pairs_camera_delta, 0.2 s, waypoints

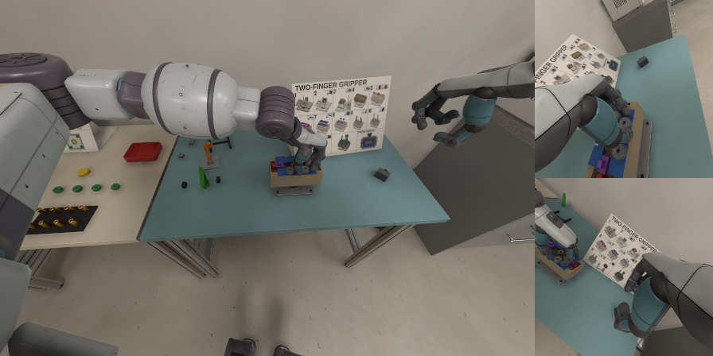R 382 -103 422, 0 63 78, -26 -75 61, 13, tips 24 34 133, 26 82 135, 9 54 93. L 126 -36 583, 1 64 77, -81 46 -37, 27, tips 22 -34 153, 34 -81 155, 9 -82 154. Base. Head 11 51. Camera 561, 0 -63 -77

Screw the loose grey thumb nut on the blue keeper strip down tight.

R: position x=+0 y=+0 z=+0 grip=+1 thumb thumb_x=+0 thumb_y=+0 thumb_z=+0 index index_x=-1 index_y=+1 index_z=+0 middle middle_x=+0 middle_y=+0 middle_z=+0 | L: position x=+1 y=-1 z=+0 rotation rx=+0.8 ry=-14.3 rz=-17.0 grip=-1 thumb thumb_x=+0 thumb_y=+0 thumb_z=+0 index index_x=+0 index_y=+0 index_z=+0 middle middle_x=+0 middle_y=+0 middle_z=+0 | base forward=+0 left=+0 turn_left=+0.0
